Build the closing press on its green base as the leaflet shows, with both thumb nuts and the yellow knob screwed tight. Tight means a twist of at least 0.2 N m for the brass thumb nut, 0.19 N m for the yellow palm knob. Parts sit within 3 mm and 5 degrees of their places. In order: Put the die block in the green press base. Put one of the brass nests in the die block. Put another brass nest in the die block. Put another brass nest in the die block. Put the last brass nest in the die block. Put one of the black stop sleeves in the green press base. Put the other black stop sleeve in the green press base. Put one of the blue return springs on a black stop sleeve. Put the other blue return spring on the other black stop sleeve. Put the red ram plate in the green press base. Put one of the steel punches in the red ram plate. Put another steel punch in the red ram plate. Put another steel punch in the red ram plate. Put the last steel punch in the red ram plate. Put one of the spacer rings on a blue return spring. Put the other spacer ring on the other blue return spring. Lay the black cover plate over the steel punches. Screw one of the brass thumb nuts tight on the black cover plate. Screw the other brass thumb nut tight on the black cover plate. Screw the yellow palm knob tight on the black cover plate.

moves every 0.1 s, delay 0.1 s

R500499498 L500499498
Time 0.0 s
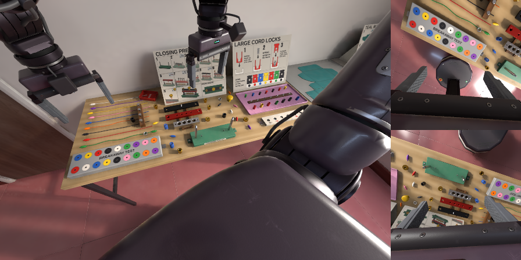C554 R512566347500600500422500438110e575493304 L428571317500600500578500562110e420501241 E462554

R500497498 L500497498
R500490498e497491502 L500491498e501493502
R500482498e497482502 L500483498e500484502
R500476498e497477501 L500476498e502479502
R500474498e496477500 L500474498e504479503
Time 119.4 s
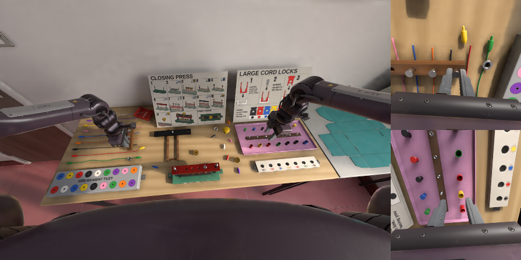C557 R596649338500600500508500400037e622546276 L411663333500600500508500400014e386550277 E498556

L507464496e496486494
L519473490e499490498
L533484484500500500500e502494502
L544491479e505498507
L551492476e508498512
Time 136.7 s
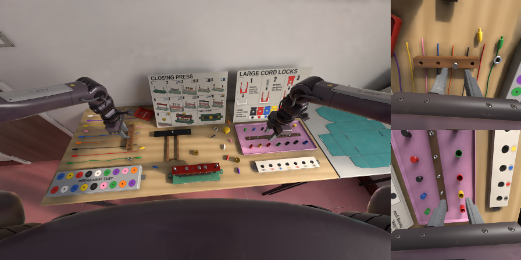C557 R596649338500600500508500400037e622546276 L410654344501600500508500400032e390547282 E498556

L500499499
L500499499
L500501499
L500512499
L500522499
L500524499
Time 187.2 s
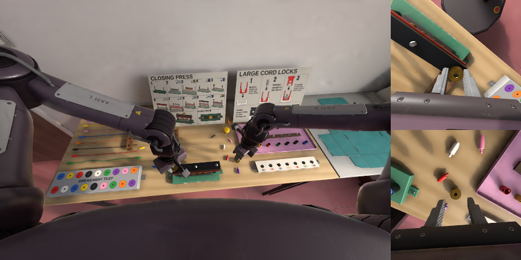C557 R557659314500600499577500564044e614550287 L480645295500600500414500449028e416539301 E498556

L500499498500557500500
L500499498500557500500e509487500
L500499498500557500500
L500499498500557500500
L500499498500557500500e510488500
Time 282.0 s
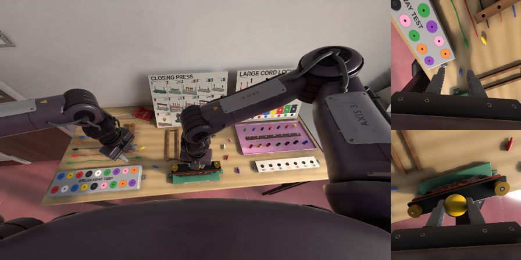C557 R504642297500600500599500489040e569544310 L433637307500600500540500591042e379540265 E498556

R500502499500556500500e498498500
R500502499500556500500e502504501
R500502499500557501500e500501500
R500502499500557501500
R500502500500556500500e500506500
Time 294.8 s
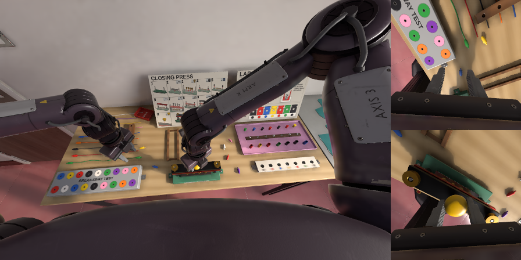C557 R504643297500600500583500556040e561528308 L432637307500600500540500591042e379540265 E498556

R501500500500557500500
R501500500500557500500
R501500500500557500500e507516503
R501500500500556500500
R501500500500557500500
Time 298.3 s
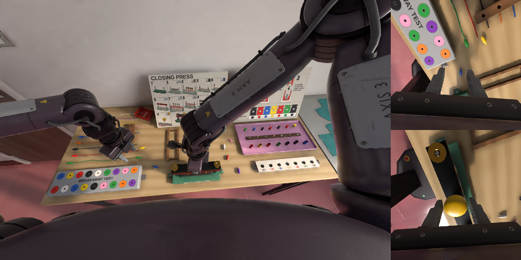C557 R504643297500600500503500600050e552516302 L433637307500600500540500591042e379540265 E498556

R501499499500443501500
R501500499500443501500e494495496
R501499499500443500500e500501500
R501499499500443500500
R501500499500443500500
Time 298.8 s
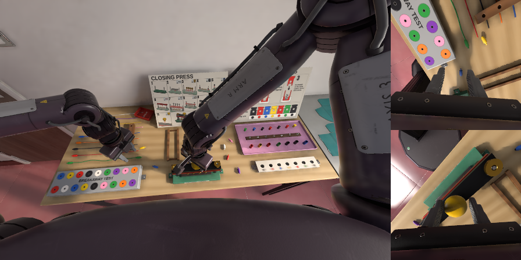C557 R504643297500600500413500550050e548512299 L433637307500600500540500591042e379540265 E498556

R501500499500447500460
R500499499500467500460
R501499500500489500460
hold
R501500499500500501460
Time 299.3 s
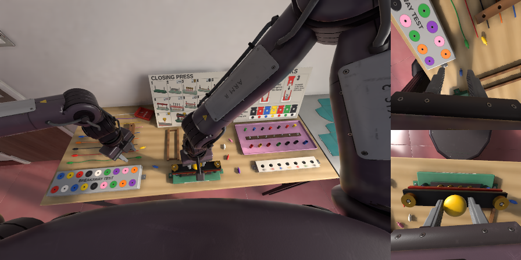C557 R504643297500600500402500479041e543508296 L433637307501600500540500591042e380540265 E498556

hold
hold
hold
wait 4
R501501499500524500500
R501501499500548500500
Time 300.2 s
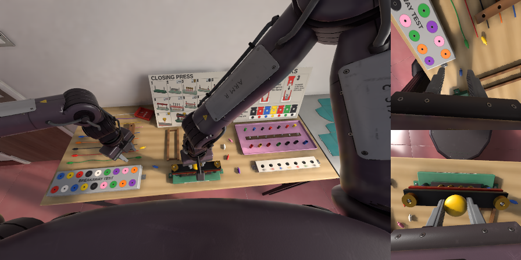C557 R504643297500600500401500484040e543508296 L433637307500600500540500591042e379540265 E498556

R501501499500557500500
R501501499500558500500
R500501499501558500500
R500501499501558500500
R500501499500558500500
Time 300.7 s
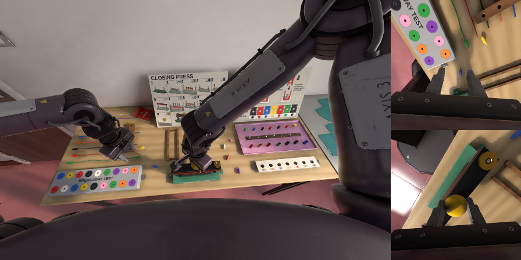C557 R504643297500600500438500578040e551515302 L433637307500600500540500591042e379540265 E498556

R500501499500558500500e512516509
R500501499500558500500
R500501499500558500500
R500501499500558500500e510516506
R500501499501558500500
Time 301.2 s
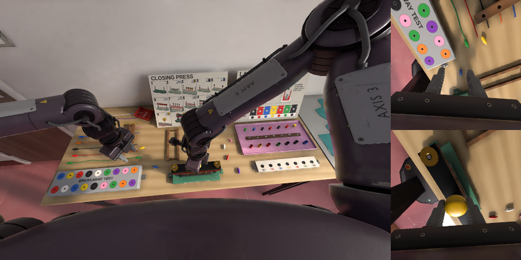C557 R504643297500600500540500592040e559524307 L432637307500600500540500591042e379540265 E498556

R500501500501558500500
R500501500500559500500
R501501500500558500500e509517504
R501501500500558500500
R501501500500558500500
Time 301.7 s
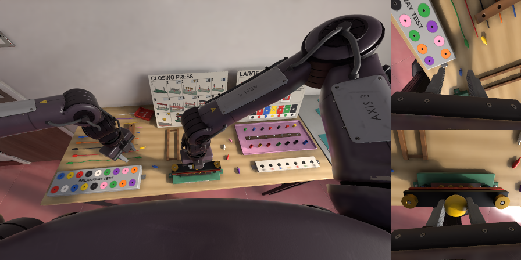C557 R504643297500600500600500507040e564533309 L432637307501600500540500591042e379540265 E498556

R501501500500558500500e505515502
R501501500500558500500
R501501500500558500500
R501501500500558500500
R501501499500558500500e505513501
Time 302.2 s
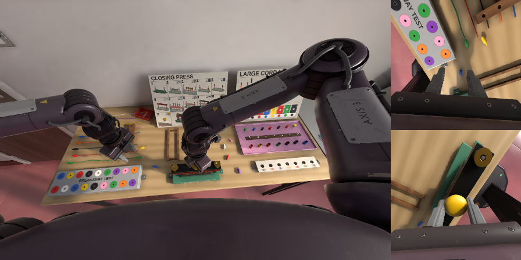C557 R504643297500600500553500415040e569541310 L433637307500600500540500591042e379540265 E498556

R501501499500558500500
R501501499500558500500e501511500
R501501499500558500500e499501500
R501501499500555500514
R501501499500534500510
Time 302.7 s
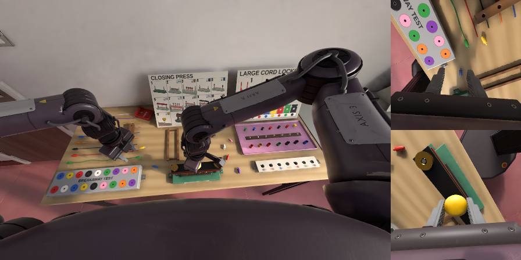C557 R503643297500600500450500413040e570545310 L432637307500600500540500591042e379540264 E498556

R501501499500512500500
hold
hold
hold
R501499499500496500500
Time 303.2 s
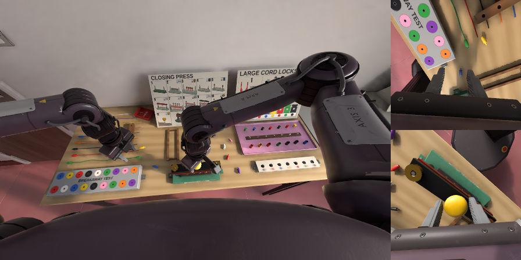C557 R504643297500600500434500425050e570547310 L433637307500600500540500591042e379540264 E498556

R501499499500476500500e497493500
R501499499500455500500
R501499499500445500500e496485500
R501500499500443500500
R501500499500443500500e494485499
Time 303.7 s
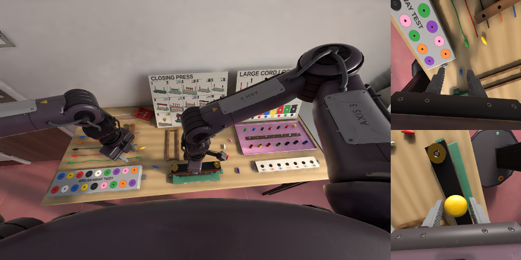C557 R504644297500600500495500400050e569544310 L433638307500600500540500591042e379540265 E498556

R501500499500443500500
R501499499500443500500
R501499499500443500500e493485498
R501499499500443500500
R501499499500443500500e492483497
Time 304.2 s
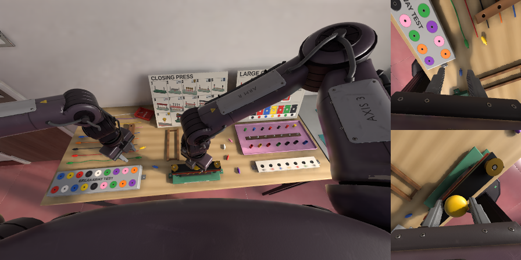C557 R504644297500600500586500449050e565535309 L433637307500600500540500591042e379540264 E498556

R501499499500443500500
R501499499500443500500e491484496
R501500499500443500500
R501500499500444500500e490484495
R501499499500443500500
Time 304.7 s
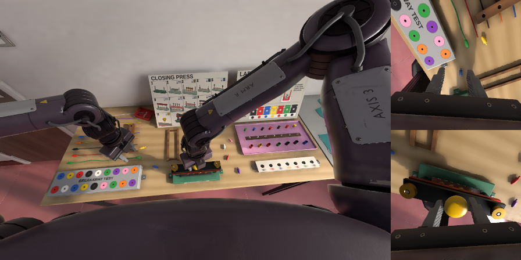C557 R504644297501600500585499553050e560527307 L433637307500600500540500591042e379540265 E498556

R501499499500443501500
R501499499499443500500e488485493
R501499499500443500500
R501500500500443501500
R501500499500443500500e485486491
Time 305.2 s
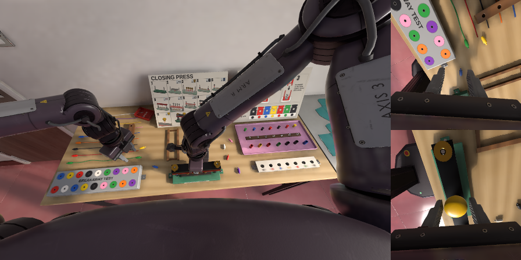C557 R504644297500600500493500600050e553518303 L433637307500600500540500591042e379540265 E498556

R501499499500443500500
R501499499500444500500e490492494
R501499499500443500500e495496497
R501500499500443500500
R501500499500443500500
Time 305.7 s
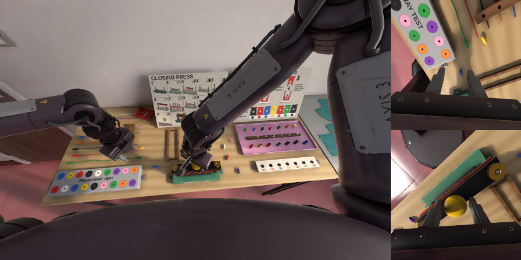C557 R504644297500600500409500541050e547512300 L433637307500600500540500591042e379540265 E498556

R501499499500447500460
R501499499500467500460
R501499499500488500460
hold
R501500499500501501460
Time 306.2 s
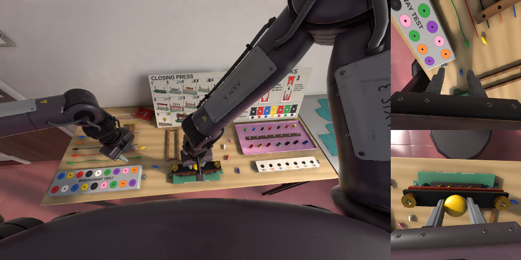C557 R504644297500600500402500480042e542508296 L433637307501600500540500591042e380540265 E498556

R501500499500501500490
R501500499500504500490
R501500499500524501490
R501500499500546500500e512510509
R501500499500556501500
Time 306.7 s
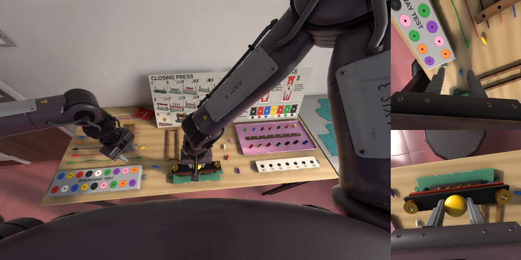C557 R504644297500600500400500495040e544509297 L433637307501600500540500591042e380540265 E498556

R500500499500558501500
R500500499500558500500
R500500499500558500500e513514510
R500500499500558501500
R500500499501558500500
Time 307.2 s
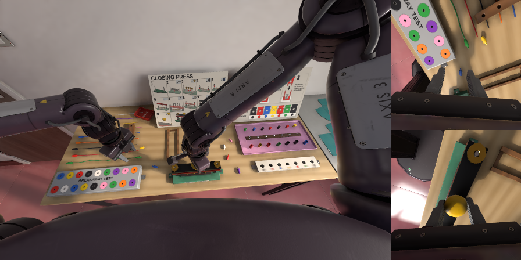C557 R504644297500600500459500591040e552516302 L433637307500600500540500591042e379540264 E498556

R500500499500558500500
R500500499500554501500e510514506
R500500499501533501500
R500500500501512500500
hold
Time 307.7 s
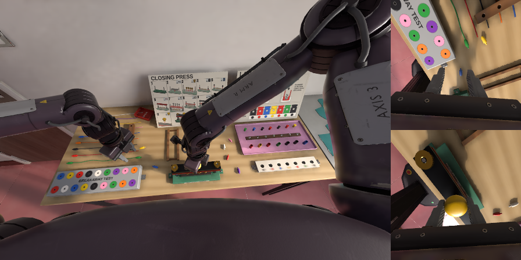C557 R504644297500600500541500591040e557523306 L432637307500600500540500591042e379540264 E498556

hold
R500500500501522500500
R500500499501544500500
R501500500501552500500
R501500500501552500500
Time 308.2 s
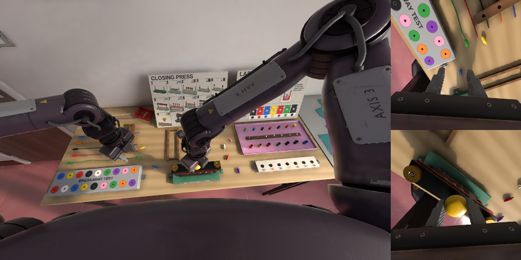C557 R504644297500600499575500566040e560526307 L432637307500600500540500591042e379540264 E498556

R501500500501553500500e509515504
R501499499500500500500
hold
R501500498500490500490
R501500498500499500490
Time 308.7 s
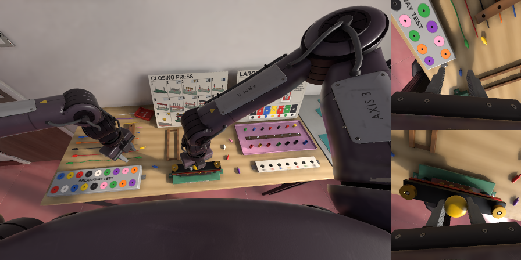C557 R504644297500600500591500540040e563530308 L432637307500600500540500591042e379540264 E498556

R501500498500499500490
hold
R501500498500509500500
R501500498500524500500
R501500498500534500500
R501499498500537500500
R501499499500539500500e503509501
